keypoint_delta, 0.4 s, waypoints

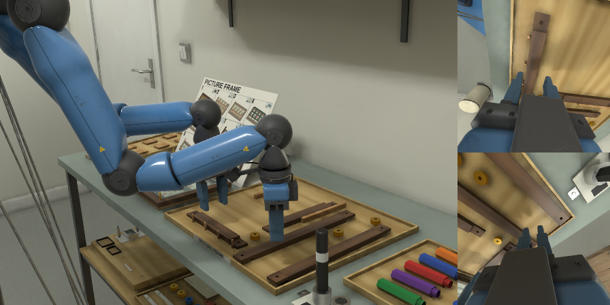R 74 535 1055, 0 100 0, -2 0 -100, 17. L -66 537 1241, 2 100 2, 83 -3 55, 44. Base. Camera 1470, -2 31 95, 100 5 0

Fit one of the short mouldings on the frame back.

R500500500 L516544486494503494494498494 B500500500
